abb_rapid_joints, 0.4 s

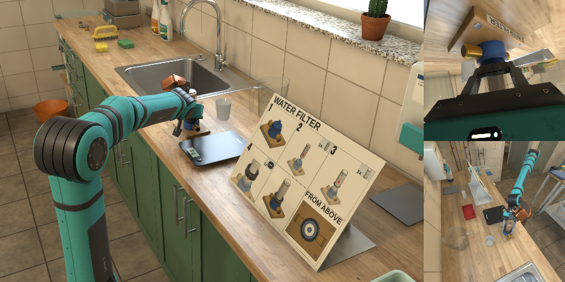R joints -38 -3 112 29 18 -34, 611 473 60, 54 62 -57, -75 66 0, 58. Base. Camera -93 -766 771, 47 73 -50, 84 -54 0
MoveAbsJ [-38.0,-3.5,112.5,29.3,18.4,-34.5], vmax, fine, tool0;
g_MoveTo 57.6;
Set_base [0.0,0.0,0.0];

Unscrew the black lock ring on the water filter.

MoveAbsJ [-34.3,-2.4,111.1,49.8,29.0,-62.6], vmax, fine, tool0;
g_MoveTo 47.7;
